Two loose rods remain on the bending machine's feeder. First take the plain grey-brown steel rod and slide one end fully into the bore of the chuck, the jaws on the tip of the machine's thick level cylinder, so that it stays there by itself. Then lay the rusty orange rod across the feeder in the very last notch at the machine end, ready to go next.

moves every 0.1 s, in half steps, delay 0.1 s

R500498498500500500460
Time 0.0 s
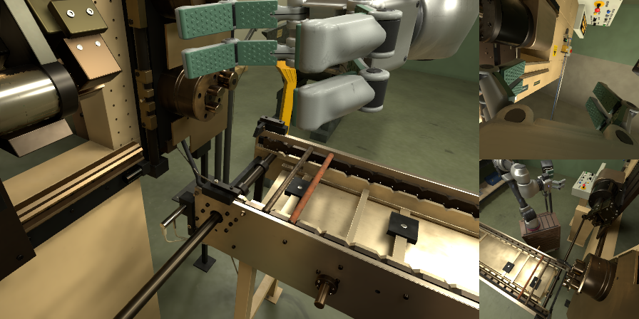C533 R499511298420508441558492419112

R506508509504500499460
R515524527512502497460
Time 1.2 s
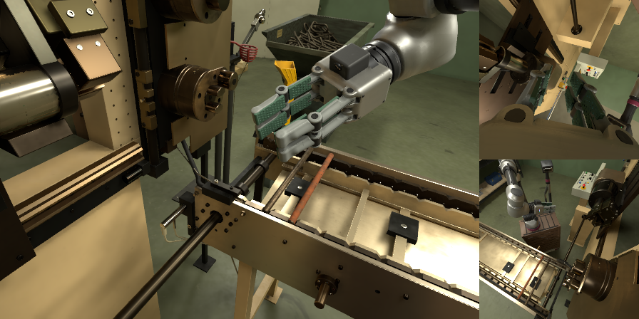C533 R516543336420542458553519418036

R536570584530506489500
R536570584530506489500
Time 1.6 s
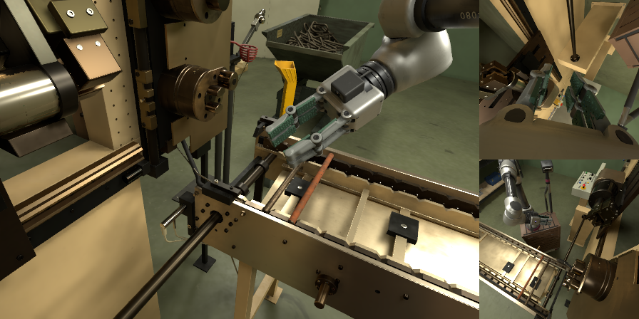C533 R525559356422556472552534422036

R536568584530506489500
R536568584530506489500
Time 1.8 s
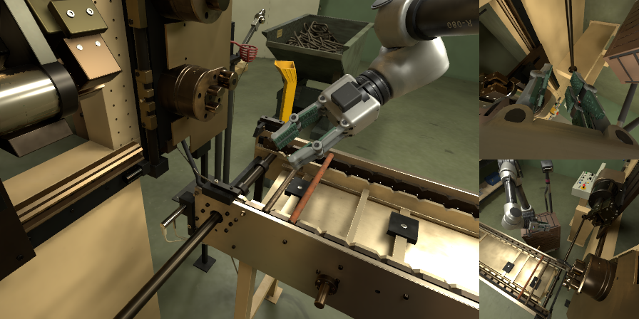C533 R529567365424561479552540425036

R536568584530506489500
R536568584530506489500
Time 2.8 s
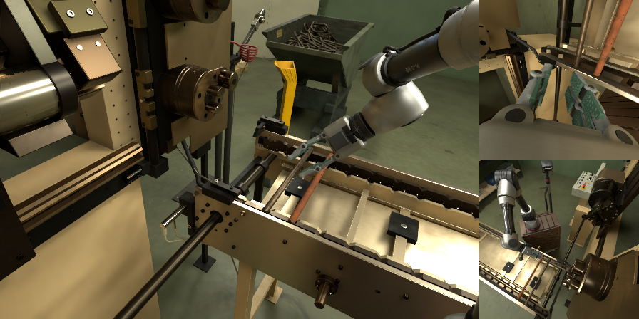C533 R548603409435573520555564446036

R538566584530506489500
R538566584530508489500
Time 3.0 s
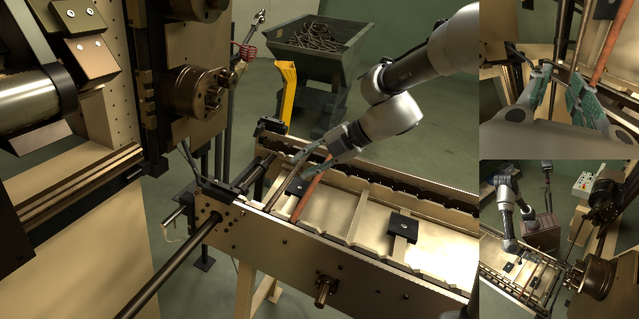C533 R552610418438573528557567452036

R538566584531508491500
R536566584531506491500
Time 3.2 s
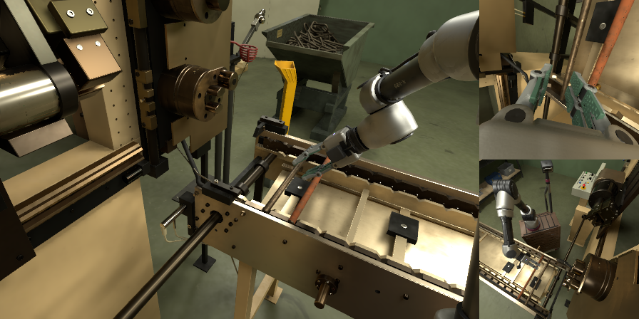C533 R555616424441573535558569456036

R531558573527506492500
R525544556521506491500
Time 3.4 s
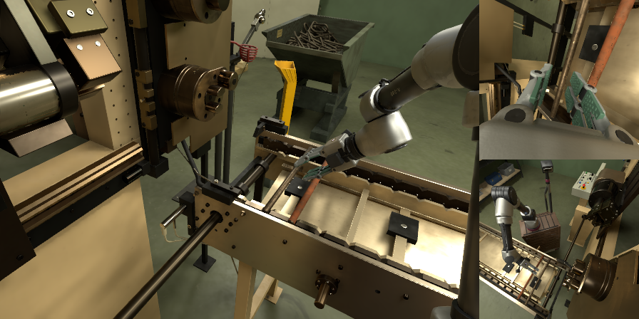C533 R559623433443570543559571462036

R516524533513504495500
R506508515
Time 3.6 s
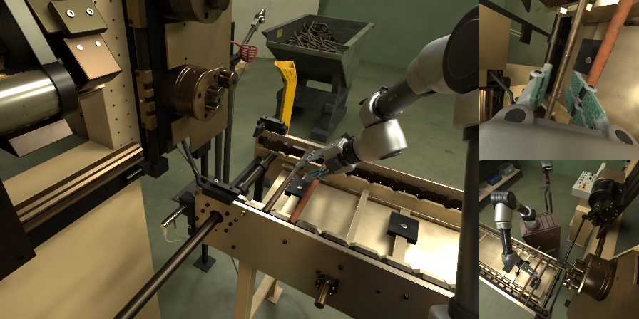C533 R562627439446569548561572466036

hold
R498496499
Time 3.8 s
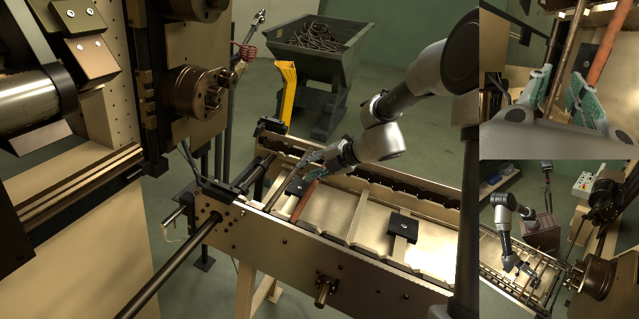C533 R562628439446568549561572466036

hold
hold
hold
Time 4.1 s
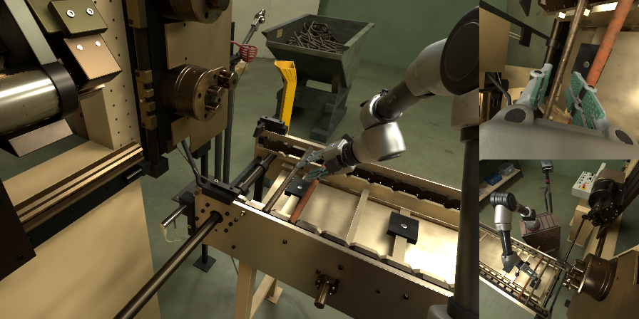C533 R562628439446568549561572466036

R497492497
R497492495
hold
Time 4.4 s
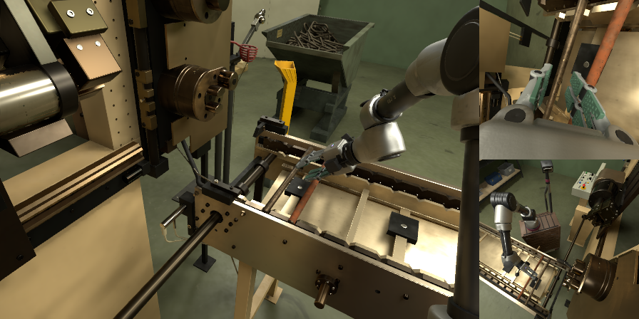C533 R562627439446568549561572466036

hold
hold
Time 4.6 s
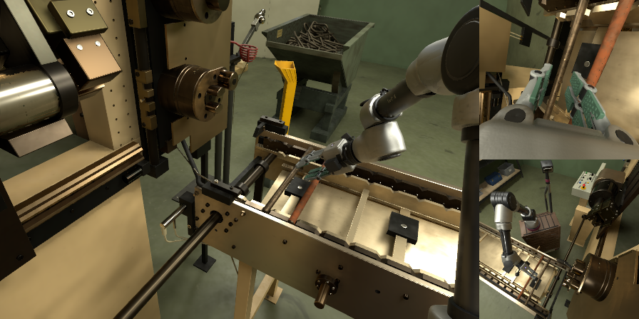C533 R562627439446568549561572466036

R488516511502502500500
R478534521
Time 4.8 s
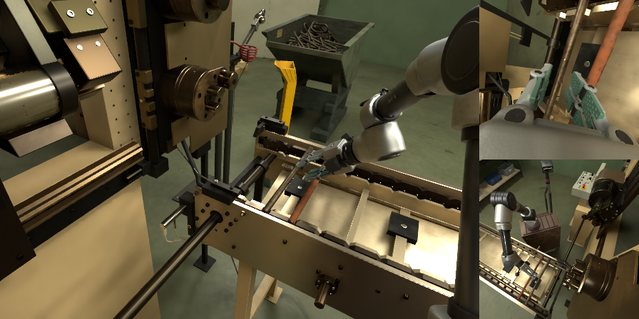C533 R562627439446568549561572467036

R471546525500504500500
R471542523
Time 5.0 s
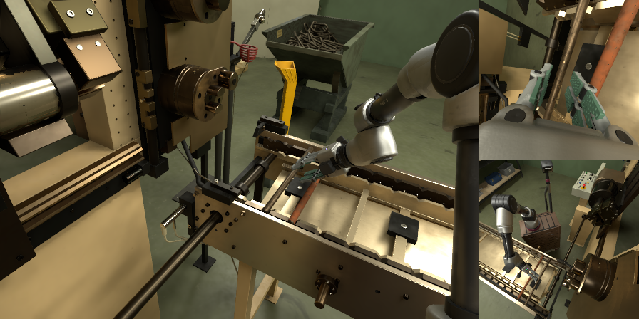C533 R559632442447568550561572466036

R470538519
R471532517
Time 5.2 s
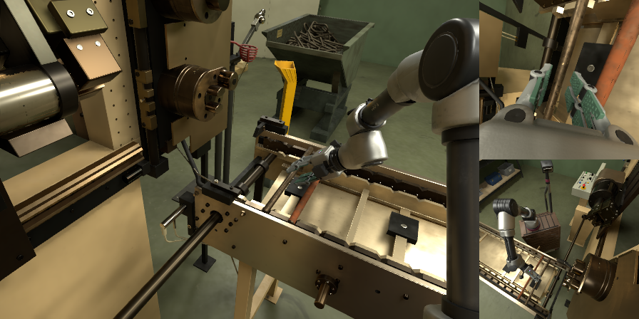C533 R556637445447568550560572465036

R472528513
R474524512
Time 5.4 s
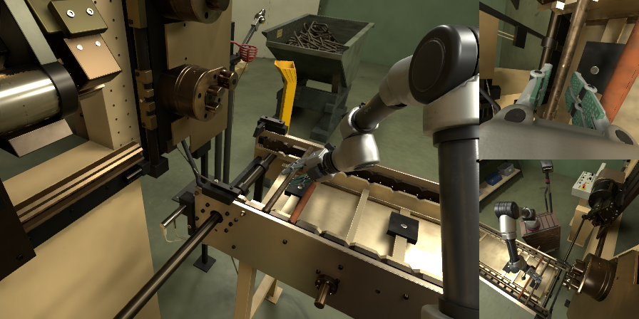C533 R552641447447568550560572465036

R483512506
R494502501
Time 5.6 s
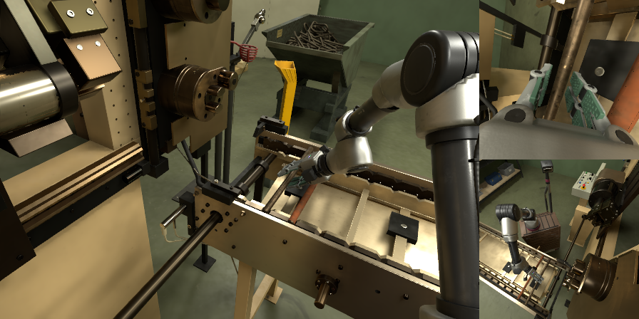C533 R550643448447568551560572465036

hold
R501496498500502498464
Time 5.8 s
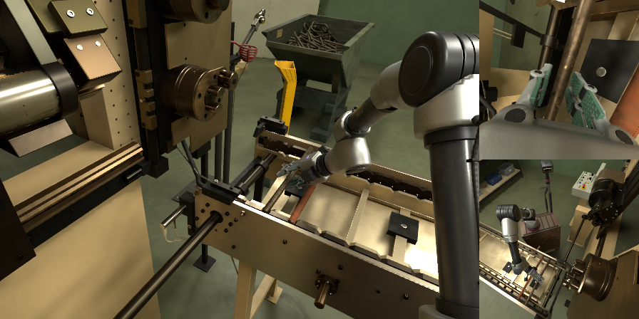C533 R550643448447568551560572465036

hold
R499496496500500500500
